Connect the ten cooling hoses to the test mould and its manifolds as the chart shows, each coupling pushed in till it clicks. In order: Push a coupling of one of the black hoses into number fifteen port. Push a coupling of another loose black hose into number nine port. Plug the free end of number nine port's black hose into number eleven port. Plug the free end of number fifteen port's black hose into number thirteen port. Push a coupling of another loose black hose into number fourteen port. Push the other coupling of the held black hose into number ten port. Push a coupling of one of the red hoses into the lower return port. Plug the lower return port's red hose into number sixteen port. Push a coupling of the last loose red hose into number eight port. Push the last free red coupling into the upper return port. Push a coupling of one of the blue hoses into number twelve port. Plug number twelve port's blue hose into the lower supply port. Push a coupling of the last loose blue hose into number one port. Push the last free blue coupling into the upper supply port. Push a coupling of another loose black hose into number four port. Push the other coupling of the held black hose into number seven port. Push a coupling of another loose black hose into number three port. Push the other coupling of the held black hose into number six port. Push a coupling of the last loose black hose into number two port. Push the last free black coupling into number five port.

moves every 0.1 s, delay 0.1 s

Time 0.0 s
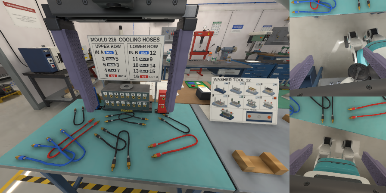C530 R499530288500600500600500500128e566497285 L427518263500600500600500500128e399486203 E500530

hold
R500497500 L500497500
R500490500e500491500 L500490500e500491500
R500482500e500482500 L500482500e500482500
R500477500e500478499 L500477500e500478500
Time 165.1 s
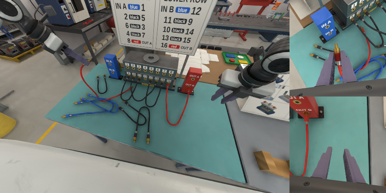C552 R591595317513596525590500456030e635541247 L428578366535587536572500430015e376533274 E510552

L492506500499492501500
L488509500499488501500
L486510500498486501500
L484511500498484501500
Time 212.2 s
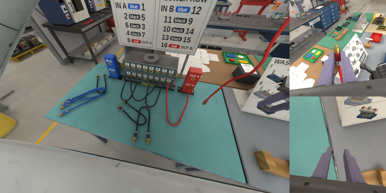C552 R632590303517596523580500440030e641538217 L602488327587540529532500405015e478495292 E510552

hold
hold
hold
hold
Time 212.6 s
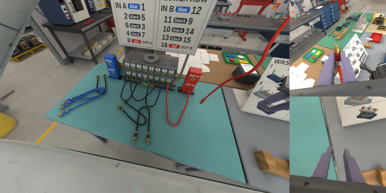C552 R632590303517596523580500440030e641538217 L602488327587540529532500405015e478495292 E510552

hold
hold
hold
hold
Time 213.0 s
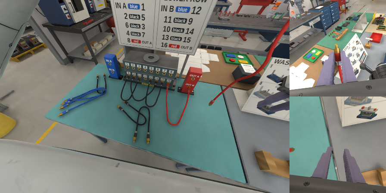C552 R632590303517596523580500440030e641538217 L602488327587540529532500405015e478495292 E510552

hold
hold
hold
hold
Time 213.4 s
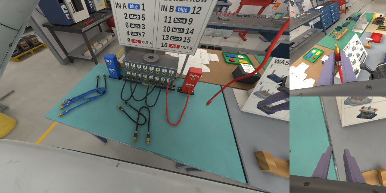C552 R632590303517596523580500440030e641538217 L602488327587540529532500405015e478495292 E510552

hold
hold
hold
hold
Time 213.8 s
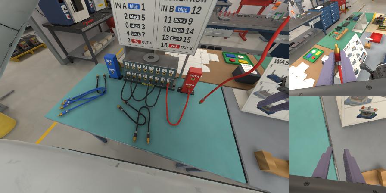C552 R632590303517596523580500440030e641538217 L602488327587540529532500405015e478495292 E510552

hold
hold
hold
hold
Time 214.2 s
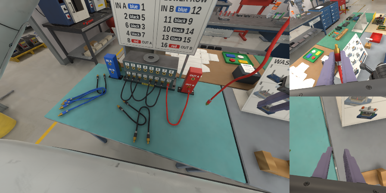C552 R632590303517596523580500440030e641538217 L602488327587540529532500405015e478495292 E510552

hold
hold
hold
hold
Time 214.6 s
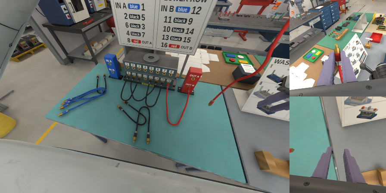C552 R632590303517596523580500440030e641538217 L602488327587540529532500405015e478495292 E510552

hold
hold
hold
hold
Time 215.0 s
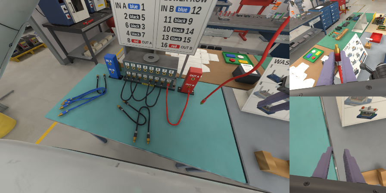C552 R632590303517596523580500440030e641538217 L602488327587540529532500405015e478495292 E510552

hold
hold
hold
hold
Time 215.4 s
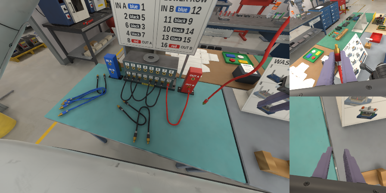C552 R632590303517596523580500440030e641538217 L602488327587540529532500405015e478495292 E510552

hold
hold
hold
L499503499500500501500
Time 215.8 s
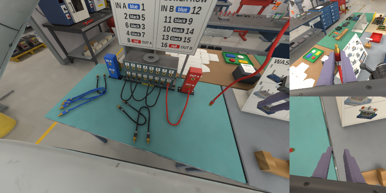C552 R632590303517596523580500440030e641538217 L602488327587540529532500405015e478495292 E510552

L497507498
L494513497499500501500
L491519496499500502500e484500509
L489525494499500503500
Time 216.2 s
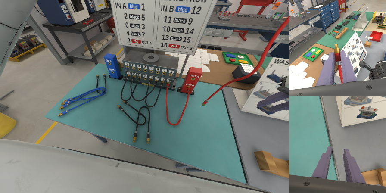C552 R632590304517596523580500440030e641538217 L600492326586542529532499405015e474495295 E510552

L487527492499500503500
L486528492498500504500
L485528493498499505500e484499505
L485527492498499505500
